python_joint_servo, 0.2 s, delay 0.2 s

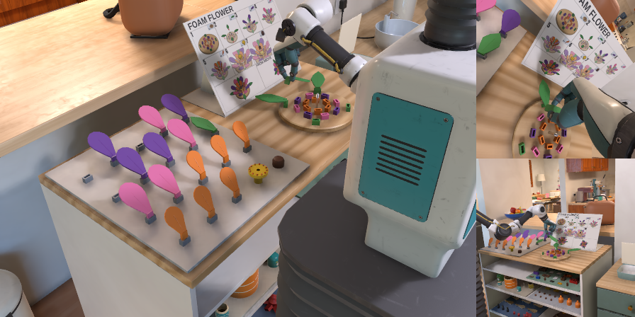R joints 31 34 83 24 -83 4, 537 -486 146, -12 -6 -99, 97 -20 -10, 5, tips 16 32 124, 16 59 125, 7 45 62, -10 43 56, -22 42 51. Torso joints 397. Base. Camera -157 564 774, 52 -62 -59, -77 -64 -2
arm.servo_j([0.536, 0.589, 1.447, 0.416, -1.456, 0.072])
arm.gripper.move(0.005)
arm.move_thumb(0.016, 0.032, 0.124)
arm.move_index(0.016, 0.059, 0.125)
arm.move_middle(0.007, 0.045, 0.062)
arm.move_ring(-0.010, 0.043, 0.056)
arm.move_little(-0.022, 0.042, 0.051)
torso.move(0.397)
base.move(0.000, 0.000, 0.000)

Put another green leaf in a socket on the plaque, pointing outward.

arm.servo_j([0.492, 0.658, 1.476, 0.296, -1.573, 0.257])
arm.gripper.move(0.000)
arm.move_thumb(0.016, 0.039, 0.123)
arm.move_index(0.017, 0.051, 0.123)
arm.move_middle(0.007, 0.045, 0.063)
arm.move_little(-0.021, 0.042, 0.051)
